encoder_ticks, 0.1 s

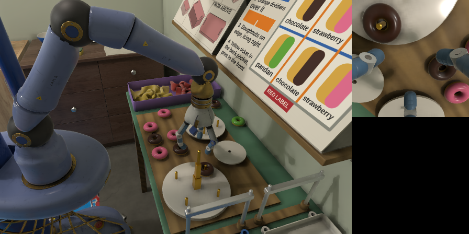R joints -5 28 11 94 -8 61 -120, 524 102 88, -2 -4 -100, -76 64 -1, 71, tips 0 -44 146, 38 22 147, -38 22 147. Torso joints 416. Base. Camera 515 -483 619, -8 80 -59, 99 10 0
1988,2366,2174,3118,1953,2738,677,71,0,-44,146,38,22,147,-38,22,147,416,0,0,2048

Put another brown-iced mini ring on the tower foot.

1963,2342,2163,3165,1973,2708,788,72,0,-43,146,38,22,147,-38,22,147,416,0,0,2048
